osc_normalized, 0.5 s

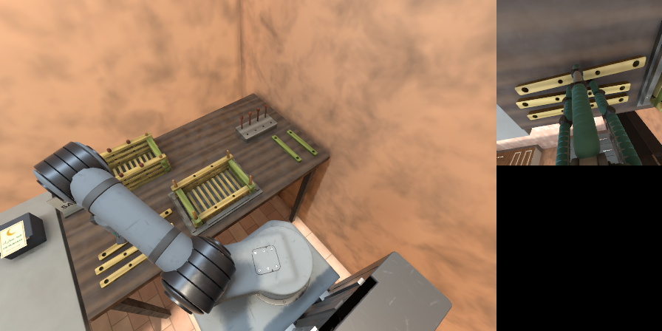R 490 282 26, 0 0 -100, 56 -83 0, 47. Base. Camera -1 125 862, 48 -35 -80, -59 -80 0

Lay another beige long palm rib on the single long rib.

[-0.001, -0.001, -0.051, 0.000, 0.000, 0.000, 0.27, 0.000, 0.000, 0.000]
